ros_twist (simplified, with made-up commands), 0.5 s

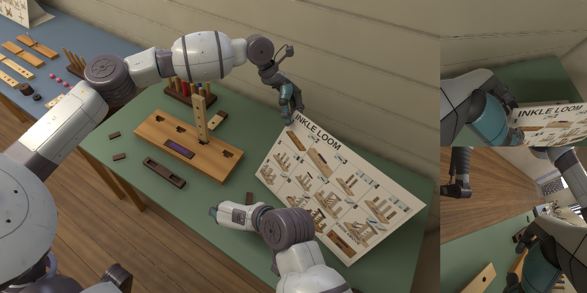R 533 -229 917, 45 21 -87, -41 91 1, 25, tips 24 26 134, 25 90 135, 9 55 92. L 874 -224 1013, -55 -55 -62, -82 23 53, 37, tips 21 -29 153, 30 -86 154, 5 -87 154. Base. Camera 291 -370 1637, 46 36 -81, 58 -81 -3

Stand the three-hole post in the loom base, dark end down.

right_twist: {linear: {x: 0.000, y: 0.000, z: 0.000}, angular: {x: 0.00, y: 0.00, z: 0.00}}
right_gripper: {position: 0.026}
right_thumb: {thumb_x: 0.000, thumb_y: 0.000, thumb_z: 0.000}
right_index: {index_x: 0.000, index_y: 0.000, index_z: 0.000}
right_middle: {middle_x: 0.000, middle_y: 0.000, middle_z: 0.000}
left_twist: {linear: {x: 0.041, y: 0.077, z: 0.165}, angular: {x: 0.00, y: 0.00, z: 0.00}}
left_gripper: {position: 0.037}
left_thumb: {thumb_x: 0.000, thumb_y: 0.000, thumb_z: 0.000}
left_index: {index_x: 0.000, index_y: 0.000, index_z: 0.000}
left_middle: {middle_x: 0.000, middle_y: 0.000, middle_z: 0.000}
cmd_vel: {linear: {x: 0.000, y: 0.000}, angular: {z: 0.000}}
